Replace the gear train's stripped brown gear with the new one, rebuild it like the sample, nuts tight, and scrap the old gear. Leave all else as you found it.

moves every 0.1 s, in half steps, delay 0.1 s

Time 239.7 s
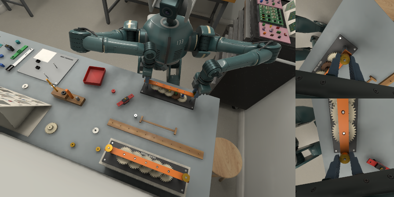C560 R508673383500600501497501400025e432610383 L575673361501600500522500402023e645615385

R499500498500380500500 L500500500500380500500
R499500498500380500500 L500500500500380500500
R499500498500380500500e499528488 L500500500500380500500e495478511
R498500497500380500500 L500500500500380500500
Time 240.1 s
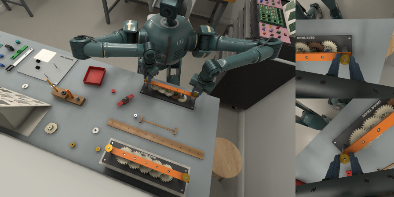C560 R508673384499600500576501435025e432617380 L574673361501600501590500456023e644612387

R498500497500380500500 L500500500500380500500
R498500497500380500500e502524489 L500498500500380500500e491474511
R499500498500380500500 L500498500500380500500
R501500497498380501500 L500498500500380500500
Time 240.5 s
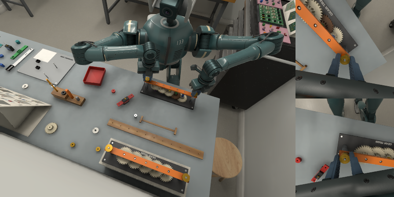C560 R507673384499600500598501518025e432623378 L573673361500600501591500542023e642607389

R501498497500380500500e503524491 L500498500500380500500e489472512
R501498497499380498500 L500498500500380500500
R501498497499380498500 L500498500500380500500
R501498497500388500515e506522491 L500500500500388500514
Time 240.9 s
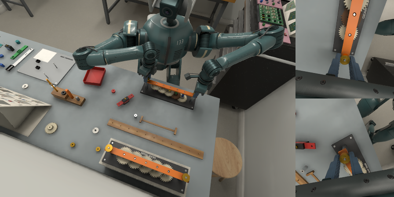C560 R506673384500600499557501582025e433628375 L573673360499600500535500594023e640601392

R501498497500430500507 L500500500500430500509
R500500500500474500500 L500498500500474500500
hold
L500500500
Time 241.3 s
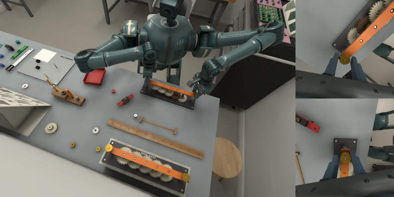C560 R506673383500600499507501600032e433632374 L573673359499600500482500598032e638597393

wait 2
R501500502500550500500 L500500500500550500500e504508495
R501500502500598500500 L500500500500600500500
R500500500500618500500 L502500499500618500500
R500500500500620500500e493472512 L502500499500620500500
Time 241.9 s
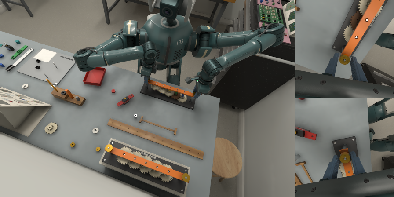C560 R506673383500600499531501595032e433629375 L573673359499600500507500600032e640600392

R500500500500620500500 L500500500500620500500
R500498500500620500500e494470513 L498500501500620500500e508520490
R500498500500620500500 L500500500500620500500
R500500500500620500500 L500500500499620498500
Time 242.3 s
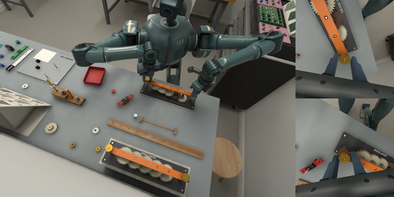C560 R507673384499600499593501536032e432623377 L573673360499600501582500557032e642606389

R502500499500620500500e497470514 L500502500500620500500e506522491
R502500499500620500500 L500500500500620500500
R500500500500620500500 L500498500498620501500
R500500500500620500500e498470516 L500500500500620500500e507520493
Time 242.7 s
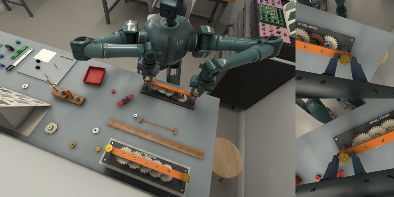C560 R508673383499600500581501441032e432617380 L574673361501600501592500462032e644611387

R500500500500620500500 L500502500500620500500
R500500500498620501500 L500500500500620500500e506516494
R500500500500620500500 L500500500500620500500
R501500502499620498500e503468519 L500500500500620500500
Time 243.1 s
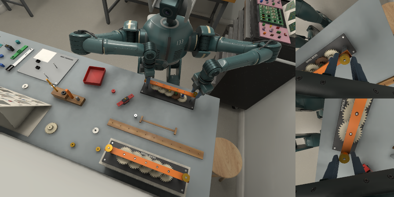C560 R508673383499600501515501401032e432611383 L575673361501600500539499408032e645615386

R500500500500620500500 L500502500500620500500
R500500500500620500500 L500500500500620500500e501514494
R500500500500620500500 L500500500500620500500
R498500501500620500500e508462523 L500500500500620500500
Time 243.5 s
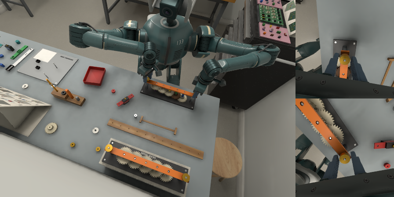C560 R508673382500600501425501434032e433605387 L576673360500600499443499418032e646619384

R500498500500620500500 L500500500500620500500
R500498500500620500500 L500500500500620500500e498512494
R500500500500620500500 L500500500500620500500
R500500500500618500500e519460528 L500500500499620498500
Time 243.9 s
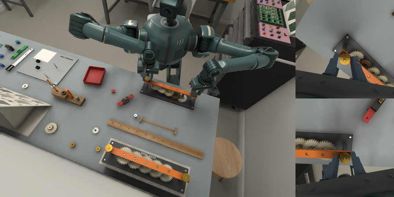C560 R507673382501600500402501517032e435597392 L575673359499600499400499493032e646622383

R500500500501620502500 L500500500499620498500
R500500500501612502468 L500500500500612500468e499512496
R500500500500570500500 L500500500500570500500
L500500500500526500500
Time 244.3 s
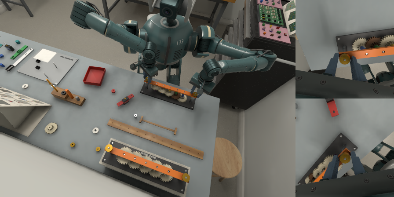C560 R506673382501600500442501581032e440589397 L574673358499600499424500564031e646625382

R502498499500504500500
R502498499500492500500 L499500498500492500500
R502498499499450498500 L499500498500450500500
R502498499499404498500 L499500498500406500500e498484504
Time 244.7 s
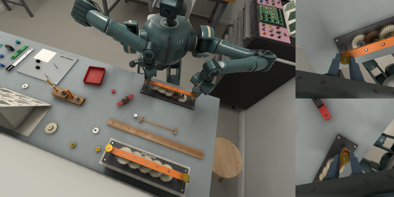C560 R506673383500600500458500591025e440588398 L574673358499600500437500578023e646626382

R502498499500382500500 L499500498500382500500
R502498499500380500500e482536473 L499500498500378500500
R500498500500380500500 L499500498500378500500
R500498500500378500500 L499500498500378500500e499482506
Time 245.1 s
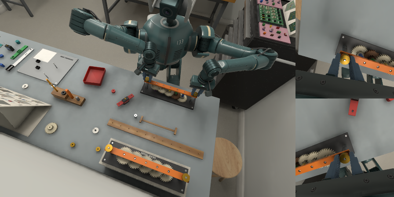C560 R506673382501600500406500535025e436595393 L575673359500600499401500512023e646623383

R500498500502380499500 L499500498500378500500
R500498500502382499500e489532481 L499500498500378500500
R500500500500380500500 L499500498500378500500
R500500500500380500500 L500500500500380500500e498480508
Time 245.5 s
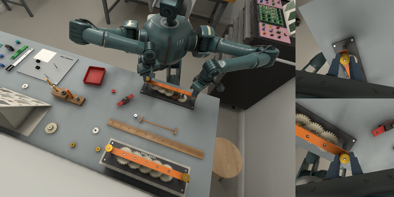C560 R507673382500600501414501449025e434603387 L576673360501600499429500430023e645620384

R499500498502380499500 L500500500500380500500
R499500498500380500500e493530486 L502500499500378500500e497480509
R499498498500380500500 L501500497500380500500
R499498498500380500500 L499500498500380500500
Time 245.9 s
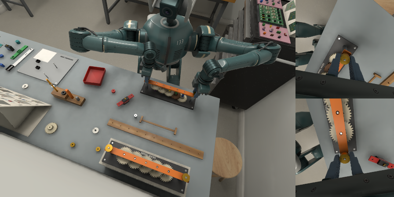C560 R508673383500600501486501401025e432610383 L575673361501600500510500401023e645616385

R499498498500380500500e498526487 L499500498500380500500e494478509
R499498498500380500500 L499500498500380500500
R499498498500380500500 L500500500500380500500
R499500498500380500500e501526487 L500500500500378500500e494476509
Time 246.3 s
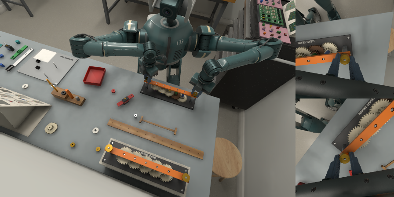C560 R508673383499600500568501427025e432617380 L574673361501600501584500445023e644612387

R498498497500380500500 L500500500500380500500
R498498497500380500500 L500500500500380500500
R499498496500380500500e503524491 L500500500500380500500e490474514
R501498497498380501500 L500500500500380500500
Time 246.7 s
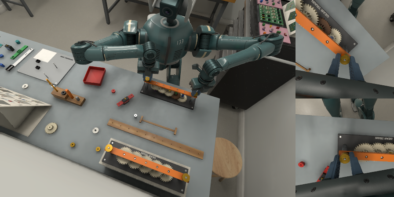C560 R507673384499600500600501507025e432623377 L573672361500600501595500531023e643607389

R501498497497380499500 L500500500500380500500
R501500497499380498500e503526491 L500500500500380500500e487470513
R501500497500380500500 L500500500500380500500
R501500497500388500514 L500500500500388500515
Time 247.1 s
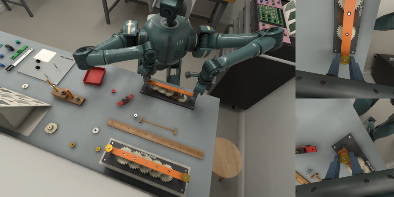C560 R506673384500600499557501582025e433629375 L573672360499600500535500594023e640601392

R501500497499428498507 L500500500500428500509
R502500499500472500500 L500500500500474500500
R501500502e500494500
Re501490502
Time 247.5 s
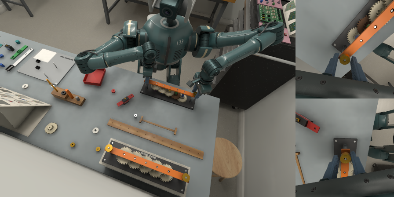C560 R506673383501600499507501600032e434633374 L573672359499600500482500598032e638597393

hold
hold
R500500500500550500500 L500500500500550500500
R500500500500600500500 L500500500500600500500
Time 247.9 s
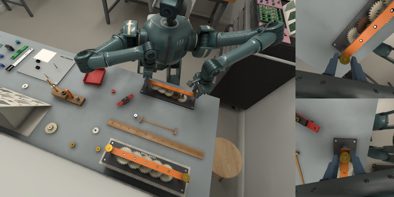C560 R506673383500600499507501600032e434632374 L573672359499600500482500598032e638597393

R500500500500620500500e493472512 L500500500500618500500e514526488
R500500500500620500500 L500500500500620500500
R498498501500620500500 L500500500500620500500
R500498500500620500500e494470513 L500500500500620500500e509524489
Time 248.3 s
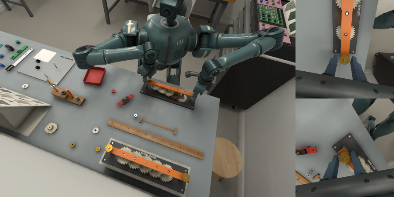C560 R506673384499600499577501564032e433627376 L573672360499600501559500581032e641603391

R500500500500620500500 L500500500500620500500
R500500500500620500500 L500500500500620500500
R500500500500620500500e497470514 L500500500500620500500e507520493
R500500500500620500500 L500500500500620500500
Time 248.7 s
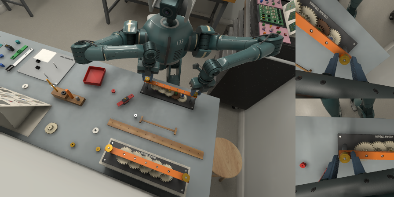C560 R507673384499600500598501481032e432621378 L573672361500600501600500505032e643609388

R500500500500620500500 L500500500500620500500
R500500500500620500500e500470514 L499502498500620500500e504520492
R500500500500620500500 L499500498500620500500
R500498500500620500500 L500498500500620500500
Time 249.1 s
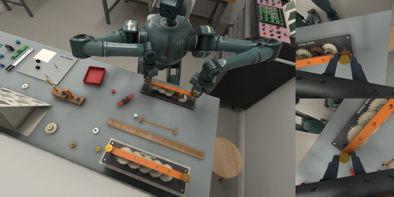C560 R508673383499600501556501417032e432615381 L574672362501600501574500433032e644613386

R500500500500620500500e502468518 L500500500500620500500e506518494
R500500500498620501500 L502502499500620500500
R501500502498620501500 L500500500500620500500e504514495
R501500502500620500500 L500500500500620500500
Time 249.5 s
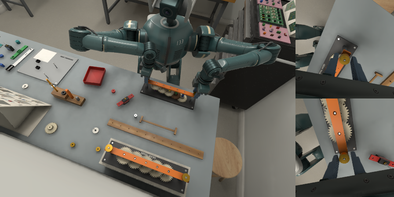C560 R508673382500600501470501404032e433608385 L575672361501600499495499400032e645617385

R500500500500620500500e504466521 L500500500500620500500
R500500500500620500500 L500500500500620500500
R500498500500620500500 L500500500500620500500e501514494
R500498500500620500500 L500500500500620500500
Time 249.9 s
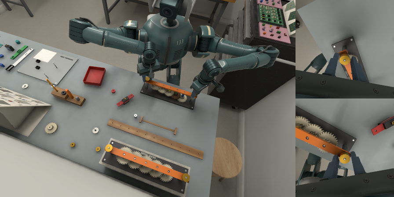C560 R507673382501600501404501474032e434601389 L576672359500600499413499451032e646621383

R500500500500620500500e516460528 L500500500500620500500
R500502500500612500468 L500500500500612500468
R500500500498570501500 L500500500500572500500
R500500500500526500500
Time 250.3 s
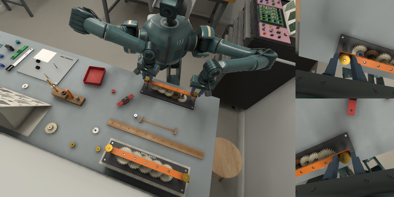C560 R506673382501600500413501549032e437593394 L575672358499600499403499526032e646625382

hold
R500498500500492500500 L500500500499492498500e498492501
R500498500500448500500 L500500500499450498500e498484504
R500498500500404500500 L500500500500406500500
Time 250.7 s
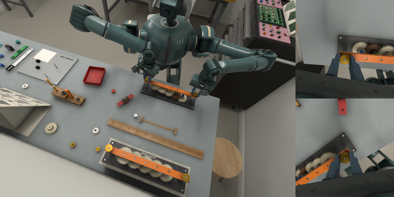C560 R506673382501600500424501565024e437592395 L574672358499600499410499544025e646625382

R500498500500384500500 L500500500502384499500
R500498500500380500500e487534477 L500500500500380500500e499482506
R499498498500380500500 L500500500500380500500
R499498498500380500500 L500500500500380500500
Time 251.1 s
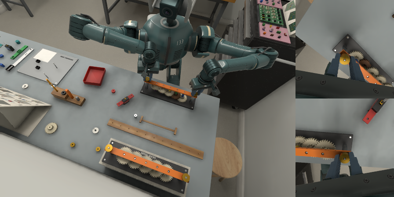C560 R507673382501600501400501492023e434600390 L575672359500600499405499468025e646621383

R499498498500380500500e492532481 L500500500500380500500e498480508
R501498497500380500500 L500500500500378500500
R501498497500380500500 L500500500500380500500
R499498498500380500500e494528484 L500500500500380500500e497482507
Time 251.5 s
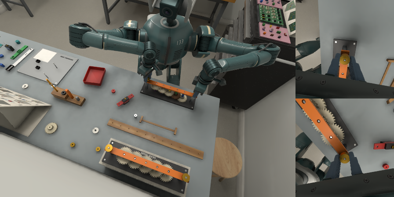C560 R508673382500600501444501417023e433607385 L576672360501600499466499406025e645618385

R499500498500380500500 L500500500500380500500
R499500498500380500500 L500500500500380500500e497478509
R501500497500380500500 L500500500500380500500
R501500497500380500500e501526487 L499500498500380500500
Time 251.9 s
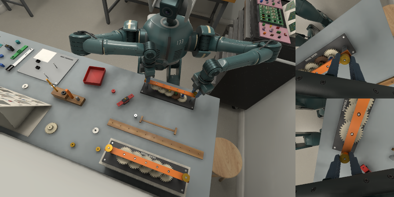C560 R508673383499600501530501405023e432614382 L575672361501600500552500414025e644614386

R501500497500380500500 L499500498500380500500
R501500497500380500500 L500500500500380500500e495476511
R502500499500380500500 L500500500500380500500
R500500500500380500500e502524489 L502500499500380500500
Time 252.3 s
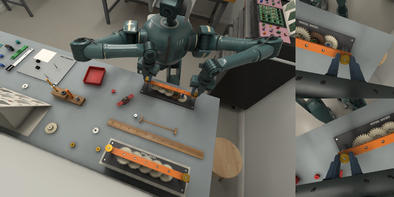C560 R507673384499600500593501463023e432620379 L573672361501600501599500487025e643609388

R500498500500380500500 L502500499500378500500e492474513
R499498498500380500500 L502498499500378500500
R500498500500380500500 L502498499500380500500
R502498499500378500500e507524488 L500498500500380500500e488470515
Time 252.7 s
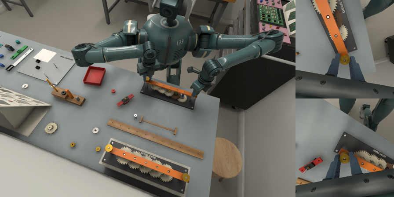C560 R507672384500600499592501539023e432626376 L573672360500600501580500561025e642604390

R500498500498380501500 L500498500499382498500
R499498498498390501500 L500496500499390498500
R500500500500428500500 L500498500500428500500
hold
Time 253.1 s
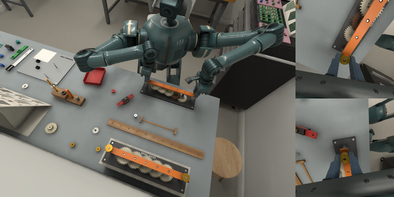C560 R506672383500600499519501598023e434632374 L573672359499600500494500600025e639598393

R500500500500496500500
L500500500500500500500
hold
R500496500 L500496500
R499480498e501482504 L502478499
